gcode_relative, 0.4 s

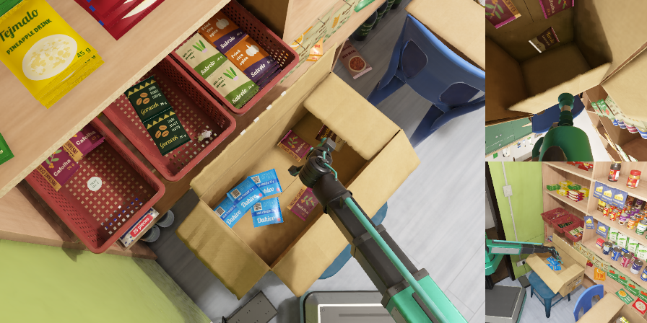R 738 232 722, 67 -32 -67, 61 75 25, 40. Camera 361 479 1834, 27 0 -96, -1 -100 0

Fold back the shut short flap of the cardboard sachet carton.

G91 G1 X5.3 Y-5.2 Z-18.0 A0.0 B-1.1 C-0.1 S40.0
